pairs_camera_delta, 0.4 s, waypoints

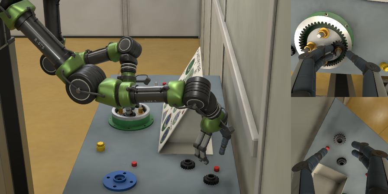R 208 177 1481, 2 92 40, -81 25 -53, 58, tips 0 -38 146, 12 37 147, -12 37 147. L -64 44 1869, 2 92 40, -10 40 -91, 29, tips 0 24 146, 12 -23 147, -12 -22 147. Base. Camera 852, -2 -92 -39

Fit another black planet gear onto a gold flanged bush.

R: position x=+0 y=+0 z=+0 grip=+1 thumb thumb_x=+0 thumb_y=+0 thumb_z=+0 index index_x=+0 index_y=+0 index_z=+0 middle middle_x=+0 middle_y=+0 middle_z=+0 | L: position x=-2 y=-33 z=+0 rotation rx=-0.1 ry=-3.2 rz=-1.3 grip=+3 thumb thumb_x=+0 thumb_y=+2 thumb_z=+0 index index_x=+0 index_y=-1 index_z=+0 middle middle_x=+0 middle_y=-2 middle_z=+0 | base forward=+0 left=+0 turn_left=+0.0
